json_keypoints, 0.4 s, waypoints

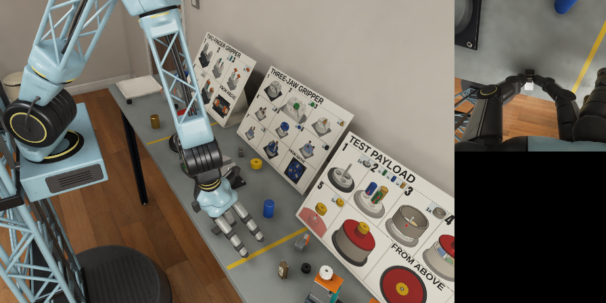R 431 -327 39, 20 6 -98, 29 -96 0, 10, tips 0 -19 176, 30 124 157, 0 15 179, -30 124 157. Camera 157 -909 784, 36 71 -61, 90 -45 0
{"arm": {"points": [407.1, -333.9, 156.5, 426.4, -312.3, 39.1, 435.1, -341.3, 39.1], "thumb": [0.0, -18.7, 176.1], "index": [30.3, 124.4, 156.9], "middle": [0.0, 14.8, 178.9], "ring": [-30.3, 124.3, 156.9]}}

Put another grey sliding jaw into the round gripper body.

{"arm": {"points": [407.1, -333.9, 156.5, 427.9, -317.2, 39.1, 433.6, -336.4, 39.1], "thumb": [0.0, -11.9, 174.4], "index": [30.3, 118.1, 162.2], "middle": [0.0, 3.4, 175.5], "ring": [-30.3, 119.0, 161.2]}}
